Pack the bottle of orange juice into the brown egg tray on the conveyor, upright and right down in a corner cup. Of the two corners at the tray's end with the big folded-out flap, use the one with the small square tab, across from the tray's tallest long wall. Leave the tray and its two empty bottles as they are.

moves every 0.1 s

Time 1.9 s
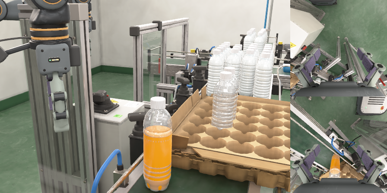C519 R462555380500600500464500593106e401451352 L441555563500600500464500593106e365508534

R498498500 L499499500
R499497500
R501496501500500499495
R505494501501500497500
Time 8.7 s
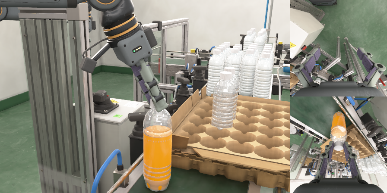C519 R508549393539591515464500593030e405490374 L441555563500600500464500593106e365508534

R499499500
hold
R499499500499500500500
hold
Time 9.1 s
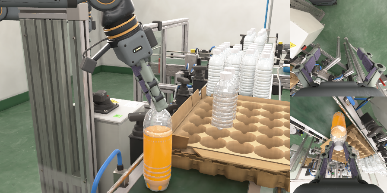C519 R508549393539591515464500593030e405490374 L441555563500600500464500593106e365508534

hold
hold
hold
R499498500
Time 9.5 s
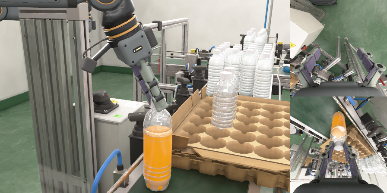C519 R508549393539591516464499593030e405490374 L441555563500600500464500593106e365508534

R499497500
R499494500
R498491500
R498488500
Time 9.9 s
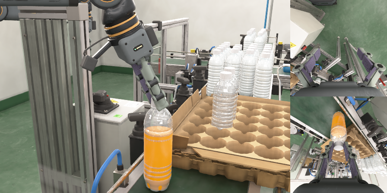C519 R508548393539591515464500593030e405489374 L441555563500600500464500593106e365508534

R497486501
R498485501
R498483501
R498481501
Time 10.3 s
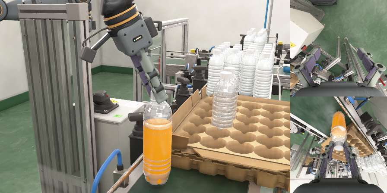C519 R508544393539591515464500593031e405488372 L441555563500600500464500593106e365508534

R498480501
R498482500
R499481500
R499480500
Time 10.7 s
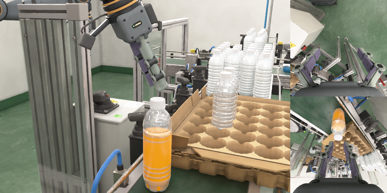C519 R508538393539591515464500593032e405485369 L441555563500600500464500593106e365508534

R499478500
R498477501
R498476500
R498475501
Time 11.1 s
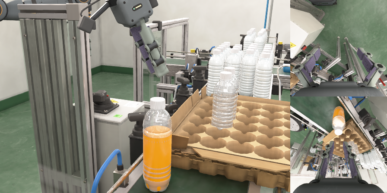C519 R508530393539591515464500593023e406481367 L441555563500600500464500593106e365508534

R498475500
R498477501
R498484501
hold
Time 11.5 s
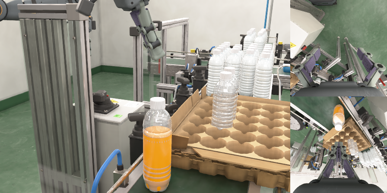C519 R508524393539591515464500593000e407477364 L441555563500600500464500593106e365508534

hold
hold
R498500500500500500540
R498501500500500500540
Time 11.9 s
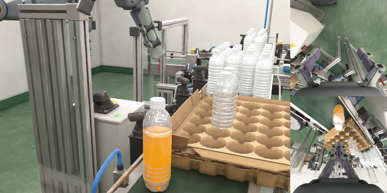C519 R508524393539591515464500593001e407476364 L441555563500600500464500593106e365508534

R498503500500500499540
R499505500500500499540
R499508500500500499540
R499511501501500498540
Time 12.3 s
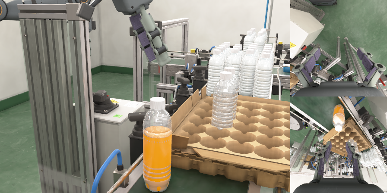C519 R508526393540590515464500593052e406477365 L441555563500600500464500593106e365508534

R499513501501500498540
R499515501501500498528
R499517501
R499519501500500498500
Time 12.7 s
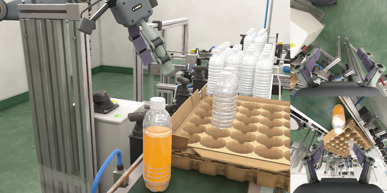C519 R509532393541590516464500593087e405480366 L441555563500600500464500593106e365508534

R499520501501500497500
R499521501
R499521501501500497500
R500522501501500497500
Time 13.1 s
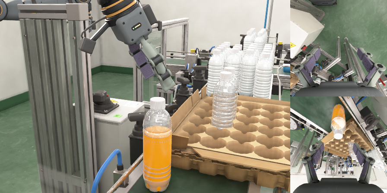C519 R509540394544588517464500593087e404484368 L441555563500600500464500593106e365508534

R500523501501500497500
R500524501501500497500
R500524500501500497500
R499525501501500497500
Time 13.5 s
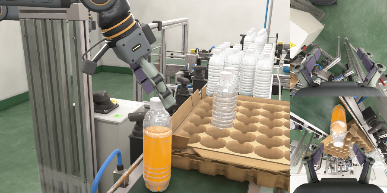C519 R510548394547586518464500593087e403488371 L441555563500600500464500593106e365508534

R499524501501500497500
R499524501501500497500
R499522501501501497500
R499522501
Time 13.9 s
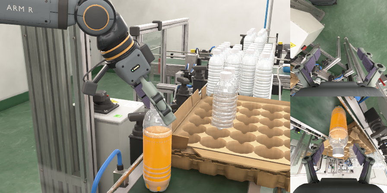C519 R510556394549585519464500593087e402492374 L441555563500600500464500593106e365508534

R499521501500500497500
R500520501500500497500
R500519500
R499517500501500498500
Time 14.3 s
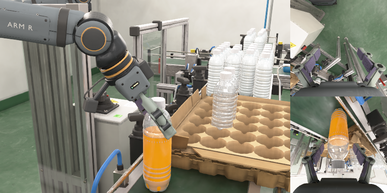C519 R510564394551583520464500593087e402495378 L441555563500600500464500593106e365508534

R499515500501500498500
R499513500
R499511500
R499509500500500499500
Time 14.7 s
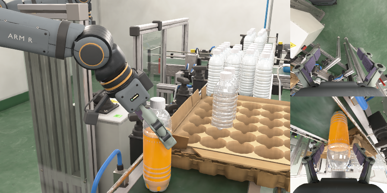C519 R510569394553582521464500593087e402497381 L441555563500600500464500593106e365508534

R499506501
R499503501500500499500
R499501501
hold
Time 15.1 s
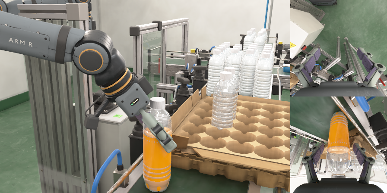C519 R511570394553582521464500593087e402498382 L441555563500600500464500593106e365508534

hold
hold
R499498500500501500460
R499498500500501500460
R499498501500500500460
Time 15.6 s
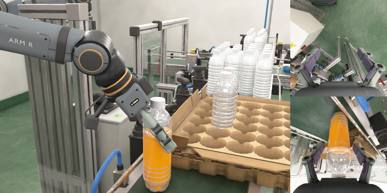C519 R511570394553582520464500593085e402498382 L441555563500600500464500593106e365508534

hold
R498499501500500499460
R498499500500500499460
R498499500500500500460
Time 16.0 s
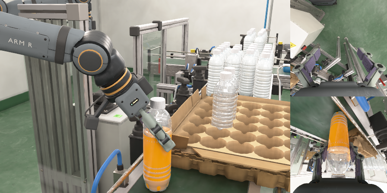C519 R511570394554582521464500593056e402498382 L441555563500600500464500593106e365508534

R498499500500500500490
R498499500500500500490
R498499500500500500490
R499499500500500500490
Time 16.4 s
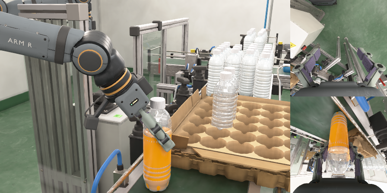C519 R511570394554582521464500593055e402498382 L441555563500600500464500593106e365508534

hold
hold
hold
hold
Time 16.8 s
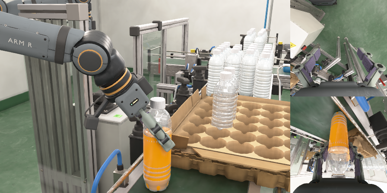C519 R511570394554582521464500593054e402498382 L441555563500600500464500593106e365508534

R499498501
R499497501
R499496501
R499494501
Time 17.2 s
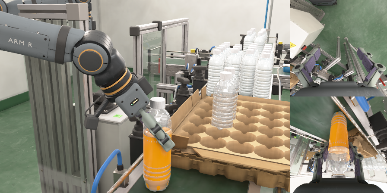C519 R511570394554582521464500593054e402498382 L441555563500600500464500593106e365508534

R499492501
R499491501
R498492500
R498494500
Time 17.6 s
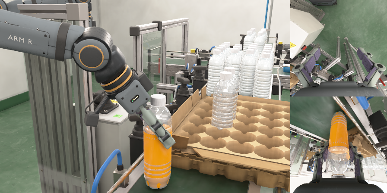C519 R511568394554582521464500593053e402497381 L441555563500600500464500593106e365508534

R498494500
hold
hold
hold
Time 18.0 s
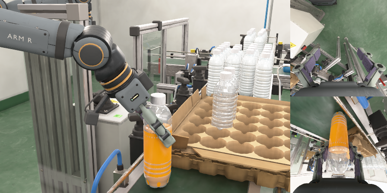C519 R511568394554582521464500593053e402497380 L441555563500600500464500593106e365508534

hold
hold
hold
R498496500
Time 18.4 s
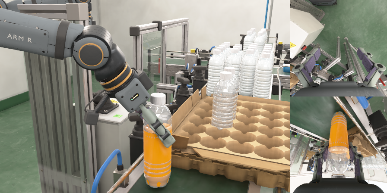C519 R511568394554582521464500593053e402497380 L441555563500600500464500593106e365508534

hold
hold
R498497501
hold
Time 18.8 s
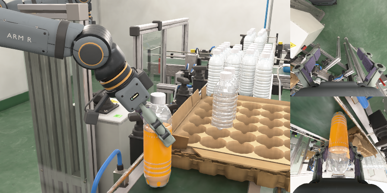C519 R511568394554582521464500593053e402497380 L441555563500600500464500593106e365508534

hold
hold
R498496501
R498494501
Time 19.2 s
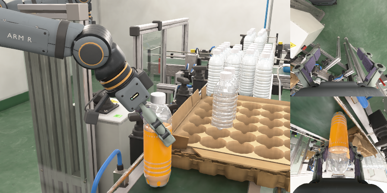C519 R511567394554582521464500593053e402497380 L441555563500600500464500593106e365508534

R498491500
R498489500
R498488500
R498486501
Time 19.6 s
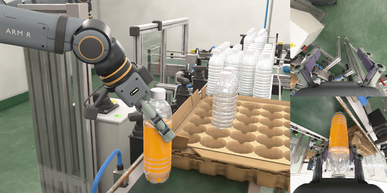C519 R511565394554582521464500593053e401496379 L441555563500600500464500593106e365508534

R498485501
R499482501
R498481500
R498480500
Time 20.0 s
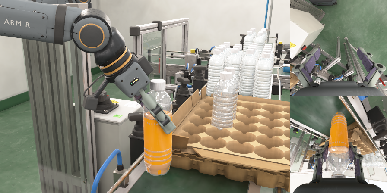C519 R511560394554582521464500593053e401494376 L441555563500600500464500593106e365508534

R498478500
R498477501
R498476501
R498475501
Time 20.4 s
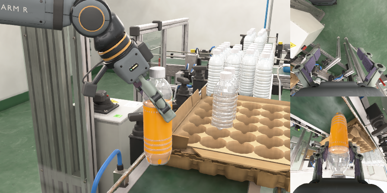C519 R511554394554582520464500593053e400491372 L441555563500600500464500593106e365508534

R498474501
R498473500
R498472500
R499472502
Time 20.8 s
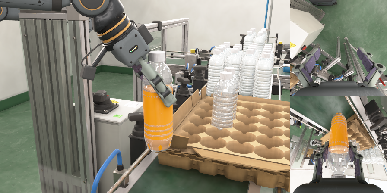C519 R511545394554582521464500593053e400487368 L441555563500600500464500593106e365508534

R501472505
R505475511
R508478516
R511484520
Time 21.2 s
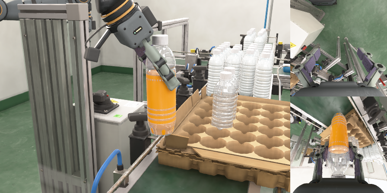C519 R513538397554582521464500593053e402485367 L441555563500600500464500593106e365508534

R513488522
R514491523
R514493523
R514494524
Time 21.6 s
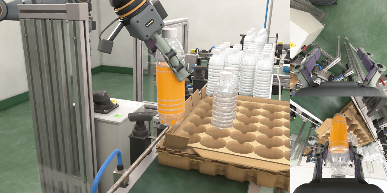C519 R518536404553582521464500593053e407490375 L441555563500600500464500593106e365508534

R513496523
R513497523
R513498523
R513498523
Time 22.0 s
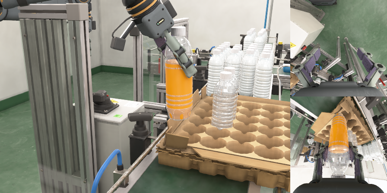C519 R524536412553582521464500593053e412494385 L441555563500600500464500593106e365508534

R513499523
R512499522
R511501521
R510503519
